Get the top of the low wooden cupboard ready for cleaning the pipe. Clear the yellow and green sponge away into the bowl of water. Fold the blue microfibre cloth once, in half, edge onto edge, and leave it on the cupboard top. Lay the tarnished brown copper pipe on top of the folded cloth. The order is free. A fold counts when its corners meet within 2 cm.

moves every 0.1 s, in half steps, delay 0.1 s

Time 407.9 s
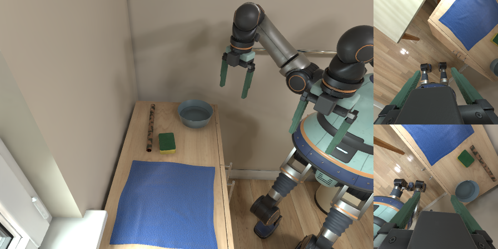C542 R542615424501600500431500572080e562576489 L576604354500600500431500573080e645559347

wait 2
R495500503500502500500
R491500508498506501500
R485502514496508500500e504510514
R480504520494512502500e507512519
R474504523492516503500e507518522
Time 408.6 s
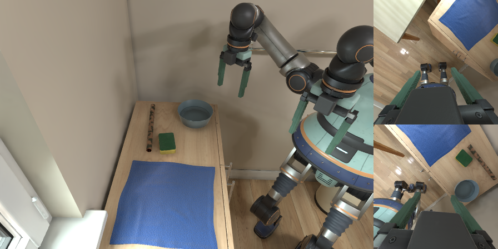C542 R539616426500600498434502575080e562577490 L576604354500600500431500573080e645559347

R469506526491518501500e506524525
R467510530490518499500e506526525
R462516533490520499500e505532527
R463520535490522499500e504536526
R460526534490524499500e504542526
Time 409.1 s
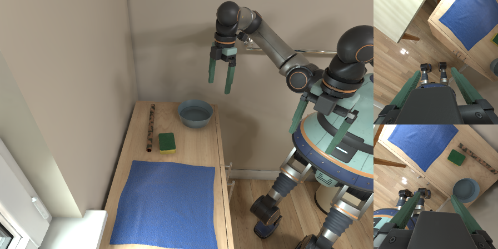C542 R530619434499599488449510585080e564584497 L576604354500600500431500573080e645559347

R458532534489524497500e501548523
R460540530488522496500e496552519
R462544522491518496500
R462550515492518495500e487552506
R464554506492516495500e484554501
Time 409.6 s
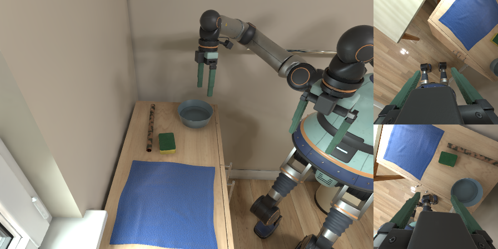C542 R519629441500597478467521592080e563598503 L576604354500600500431500573080e645559347

R465554496494512494500e479552492
R465554486495510496500e473548487
R467554478498508497500e473544479
R469548470501506497500e470538474
R472546463e467532466 Le501498502
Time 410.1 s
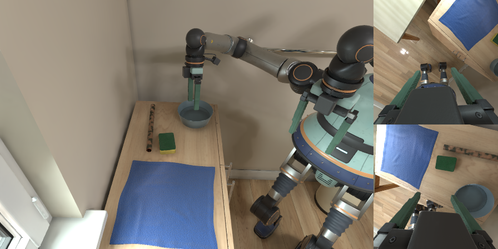C542 R509643437502596473478527594080e557611500 L576604354500600500431500573080e645559347

R473536458504500502500e467524466
R471528454508500505500e468512461 Le500500500
R474524455509498506500e467506459
R472514456511498510500e470500460
R474508459511498510500e474492459 Le500500500
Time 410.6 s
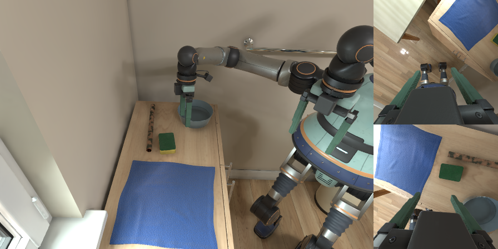C542 R502652425499598479477520595080e548617490 L576604354500600500431500573080e645559347

R472500463510498512500e475486461
R474494467511498514500e479484463 Le502498499
R475492471511498514500e483480466 Le500502500
R476488477511498514500e485482469
R478484481510500512500e490478473
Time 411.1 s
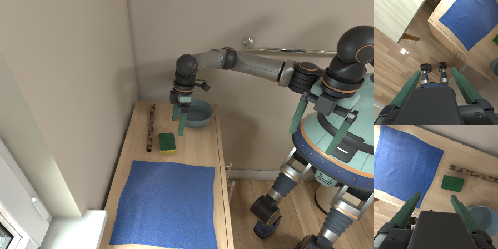C542 R495651416487599489474507596080e543614479 L576604354500600500431500573080e645559347

R482484486509500511500e493476478
R484486489506500510500e494484483 Le499502498
R487488491505500508500e495490489
R490492495504500507500e497490492 Le501494497
R493496497503500505500
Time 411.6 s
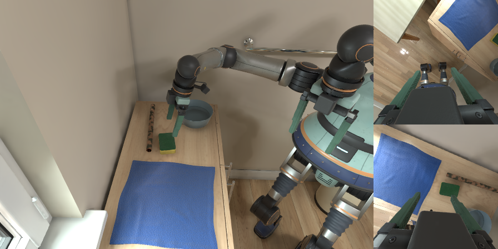C542 R491647413478598496474498596080e540609473 L576604354500600500431500573080e645559347

hold
R500498500
hold
hold
R494504499500502500497 L491514508499506506497
R487510499498504501492 L480532517497512511492
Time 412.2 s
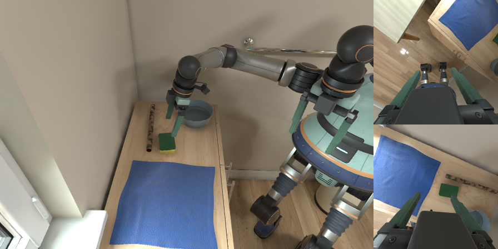C542 R490646412476597497474496596080e540608473 L576604354500600500431500573080e645559347

R479518497499506503500 L469548526497518514500
R473522495500506504494 L460560534497524518494
R471522495499508506500 L455566538495526522500
R471522495498508504494 L455566540496526524494e496502505
R471524495498508504500 L456566542496526524500
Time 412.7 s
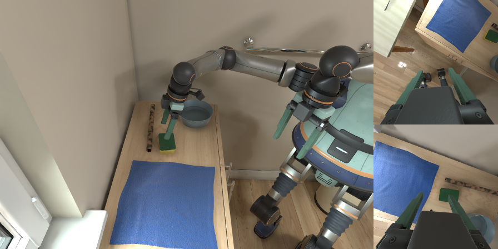C542 R484651411474596498480496598066e539609470 L567618362485599498446494584066e645560346

R470524493499508506494 L453568542496528524494
R470522493499508506500 L453570542496528524500
R471524495499508503495 L456568542496526524494
R469524496499510506500 L456568542495526522500e471528499
R471522495499508506494 L455566540495526522495e468538494
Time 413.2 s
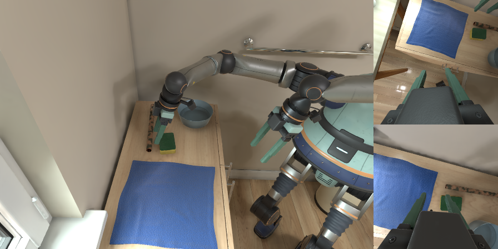C542 R476657409471596499487497599049e538611465 L554637373464593500471489595048e640563348

R471522495499508506500 L456568542496528524500e464546492
R470522493499508506494 L457568544496528524494e462552488
R471524495498508504500 L457564544496526524500e460558490
R471526495498508504494 L457566544496526524494e461566491
R469528496499510506500 L457566541494528525500e464570495
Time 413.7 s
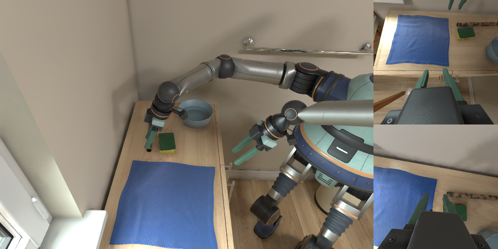C542 R468664407466594500496498600037e537613460 L542655385446584508499490599037e630577345

R470534493500508504500 L460564537494528525500e466572495
R467542492500508504500 L461566536495526522500e471582492
R465550494499508506500 L463568535497524521500e473596491
R469548496498506504500 L470558528497518518500e480592491
R477536498499504503500 L478538518497512514500e490568495
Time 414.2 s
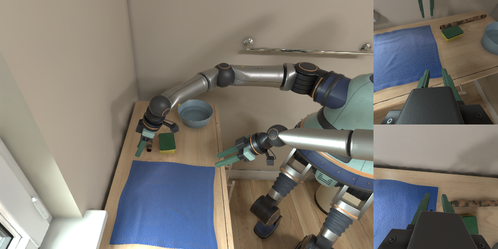C542 R459674405463593502504499600031e536617450 L531674396433572520526497596031e621599343

R489520497 L488520507498506508500
L496506500499502503500
hold
hold
hold
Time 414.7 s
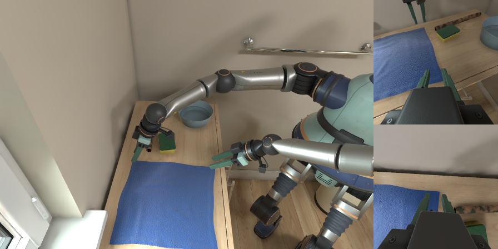C542 R456680405462592502506500600031e536620446 L528679399430568524532500595031e619608343

hold
L499500498
L498500497
hold
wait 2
R496510498 L500510500
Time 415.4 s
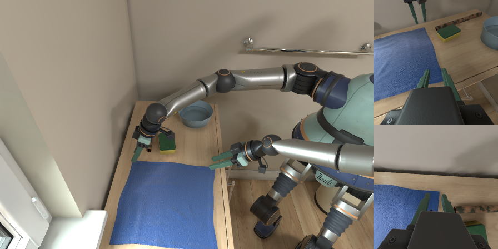C542 R456679405462592502506500600031e536620446 L528679398430568523532500595031e619608343

R492526495 L499526498
R492536491 L496534498
R493534493498502501500 L497532499
R494526494 L497524499
R496518498500500500500 L497516499
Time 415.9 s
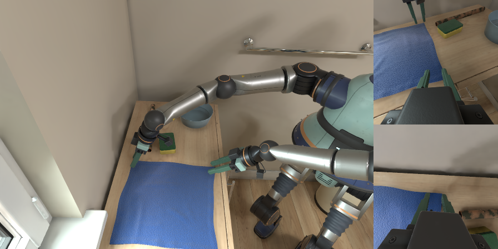C542 R454687404462592502507500600031e536623442 L527686398430568523532500595031e619613343

R499512498 L499512498
R500508500 L500508500
R503506501500500500497 L500504500
R503508501500500500496 L500504500
hold
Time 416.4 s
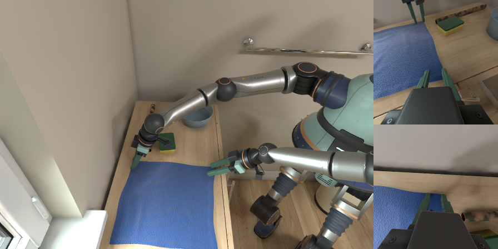C542 R454689403462592502506501600027e537625440 L527688398430568523532500595031e619615344

R501508502502500499503 L498504501
hold
L497506499
L497506499
L498506501
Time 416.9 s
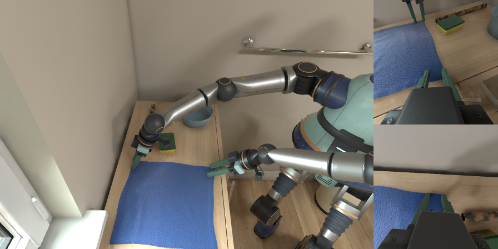C542 R454689403461592502506500600030e537625440 L527689398430568523532500595031e618616344

L498504501500500500497
L498504501500500500496
hold
L499502498500500500503
hold
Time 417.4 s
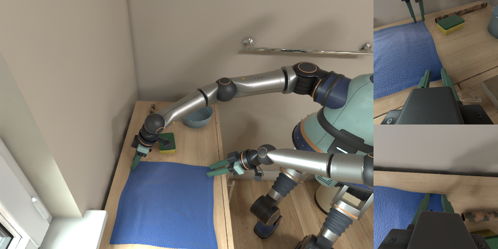C542 R454689403461592502506500600030e537625440 L527690398430567523532500595027e618617344

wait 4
L498504501
hold
L500504500
L500506500
R501510502
hold
L498506501
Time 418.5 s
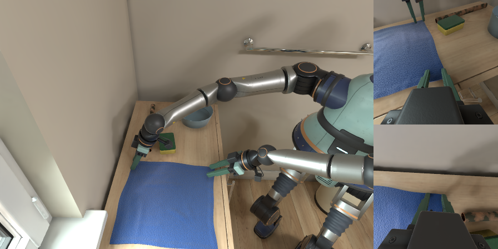C542 R454689403461592502506500600030e537625440 L527690398430567523532500595030e619618344

hold
hold
R501510502499500498490 L500506500499500498490e503516493
R501510502499500498490 L500506500499500498490e503516493
R501508502502500499490 L498506501500500500490e502506499
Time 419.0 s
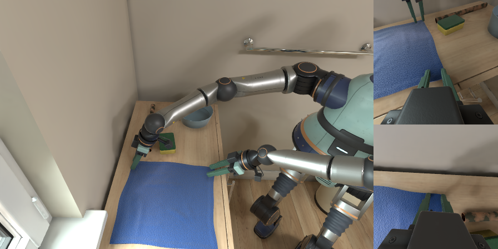C542 R454689403461592501506501600022e537625440 L527690398430567523532500595023e619619343

R501510502502500499490 L498506501500500500490
R501510502502500499491 L500506500501500497491
R501508502501500497495 L500506500501500497495
R501508502501500497495
hold
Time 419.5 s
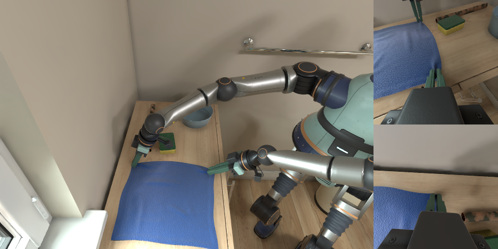C542 R454689403462592502506501600004e537625440 L527690398430567524532500595004e619619343

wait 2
R501510502502500499490 L499506503500500500490
hold
R501506502 L501504502
R500494500 L501492502e501500494
R501476502500500500500 L501474502501500497500e503498489
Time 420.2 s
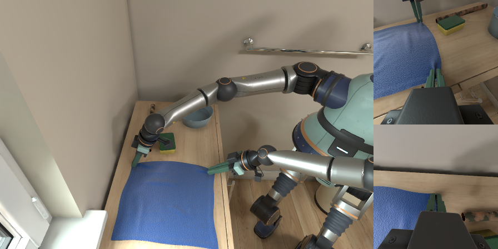C542 R454689403461592502506500600004e537625440 L527690398429567523532500595003e619620343

R503452505499500503500 L502452503505494497500e504500483
R504436510499502506500 L505436508511488495500e504492483
R506428513497500507500 L506428513516486495500e505476485
R507422515497500507500 L506424513516486495500
R507420515499500506500 L507422515516484495500
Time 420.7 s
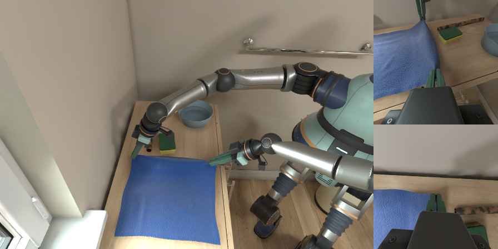C542 R455676405458591501506501600004e536619449 L527676399430568523524492597003e620617339

R506422513500500507500 L507422515517484494500
R504420514498500508500 L507422515517484494500
R507424515497500507500 L506426513515484493500
R506436513499500506500 L505436511513488494500
R504452510 L504450510512490497500
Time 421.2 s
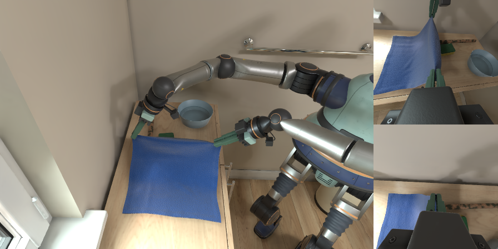C542 R457654409452588499505504600004e537611459 L529655403430568523509477597003e621607339

R502472503 L502472503508494497500
L501492502
hold
hold
hold
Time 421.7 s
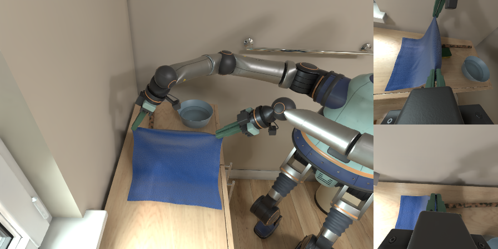C542 R457647410451587499505504600004e537609460 L530648404431568524504471596003e621604339

hold
hold
L501502502
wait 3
R498518494499500503500 L500518493
R499538487 L499540487
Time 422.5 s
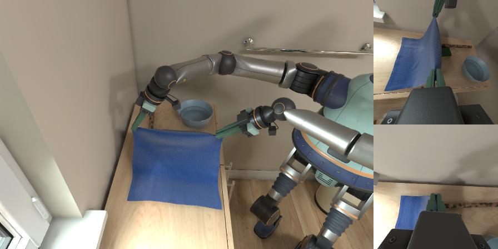C542 R457647410451587499505504600004e537609460 L530648405431568524504471596003e621604339

R498558482498500504500 L497558481
R498566475499500506500 L497568473
R499568465499500506500 L496568464501498502500
R499560453498498504500 L496562455
R497556447498498504500 L497556447
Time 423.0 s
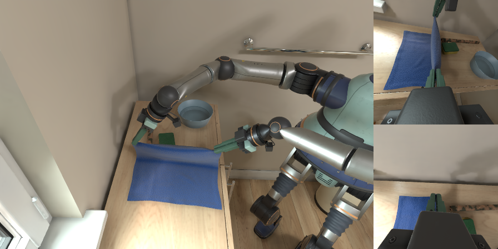C542 R457662404448585499505505600004e536614458 L529664398430568524504471596003e622612335

R498552444499500506500 L495552444
R499542446 L495544447
R498534452499500503500 L495536451
R497532454499498503500 L497530454
R499530453 L497530454
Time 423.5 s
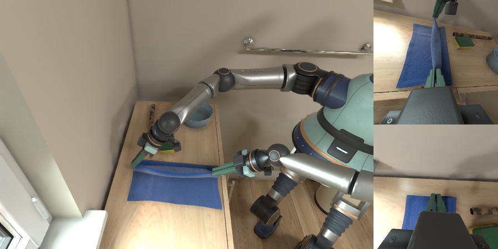C542 R457675390445584498505506600004e536620446 L528677384430568524504471596003e625619328

R500528455499500503500 L496530453
R498526456 L496526455
R498524459499500503500 L497522457
R498522463 L498520463498500501500
R501514478498500501500 L498514478
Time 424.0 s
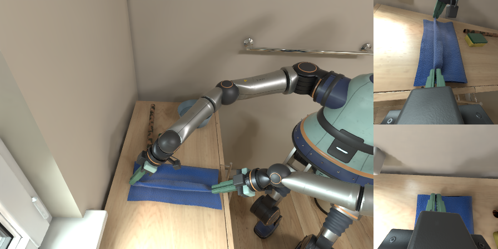C542 R457683378444583497504507600004e538624432 L528684372430567524504471596003e628623324

hold
hold
hold
hold
R500500500
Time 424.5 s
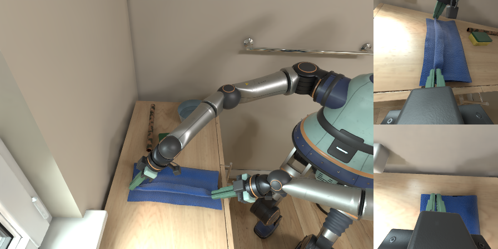C542 R457685375443582496504507600004e539625429 L528686369430567523504471596003e629624323

hold
L500498500
hold
hold
hold
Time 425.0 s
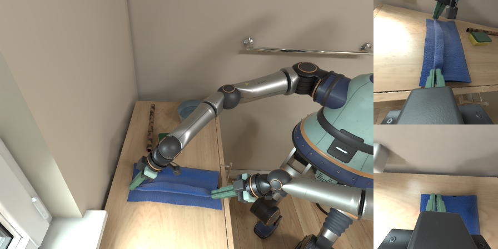C542 R457685375443582496504507600004e539625429 L527686369430567523504471596003e629624323

hold
R499500498500500500511 L499500498500500500511
R498500494500500500521 L500500496500500500521
R499502487498500504500 L500498488
R499502479497498507500 L499494479
R498502471496498509500 L497496469
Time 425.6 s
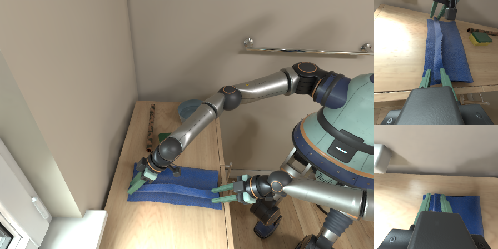C542 R456685373442581496504508600025e539625428 L527685368430567523504471596024e629623322

R497500462496498512500 L496498460
R496498460494498513500 L495500458
R497496462496500512500 L496498464
R500484474497500507503 L500486474
R505468485 L507470484500500500504
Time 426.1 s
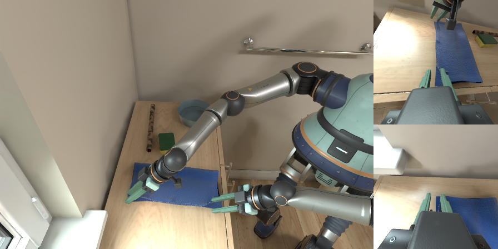C542 R456684363434575492502512599025e542627422 L527685358430567523504471596024e632623319

R511448503498500501500 L514450496
R521438511 L522438501
R528436518 L529436505
R531440523 L532440510
R524454523 L526454512
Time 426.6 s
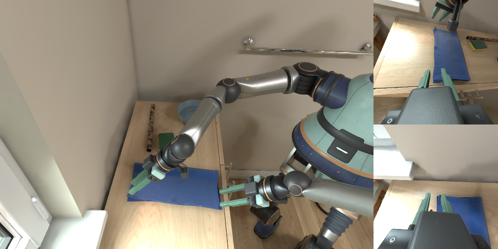C542 R461669365433574491501513599028e538620431 L532670357430567523504472596028e636614313

R518466517 L520466509
R510482508 L510484505
hold
L500500500
R500502500
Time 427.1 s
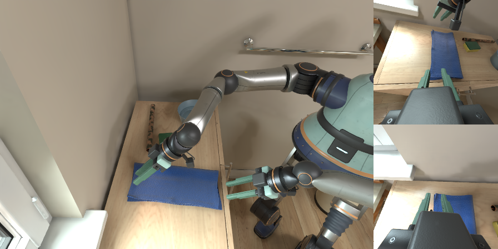C542 R464663369434574491501513599028e537616438 L536664359430567523504472596028e639609311

hold
hold
hold
L499502498
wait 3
R501500516498506497500 L518492495
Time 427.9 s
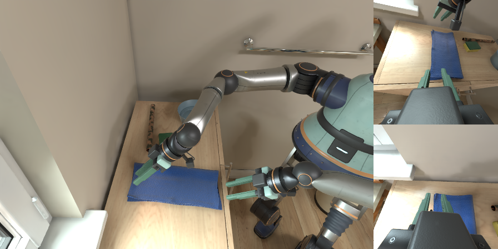C542 R465663369434574491501513599028e537616438 L536664359430567523504472596028e639609311

R500500533497514495504 L535484492500500500503
R500500552493522493500 L547478489
R503504564491526489500 L552476489
R503504572490530488500 L552476489
R503504576490532488504 L554476487502500499504
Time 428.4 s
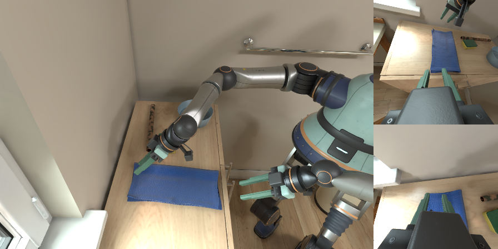C542 R465664381438579498520518596032e536616444 L546659357430567523504472596031e646606305

R503504576490532488500 L555476486
R502504574491530486500 L554476487
R503504576491532486500 L555476489
R504504573490532488504 L553478490500500500503
R503504576490532488500 L554476487
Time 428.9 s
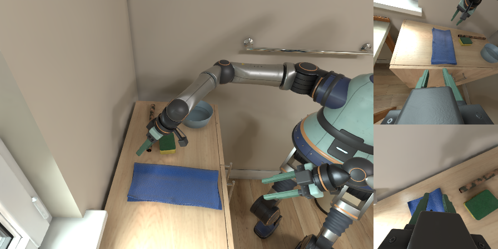C542 R465665402449586508550522584039e536615455 L562652353430567523504471596038e659601298

R505504575491530486500 L554476487
R505504575491532486500 L547478489
R504502573491532489505 L540484492
R503504572491530489500 L521492496
R503504576491532486500
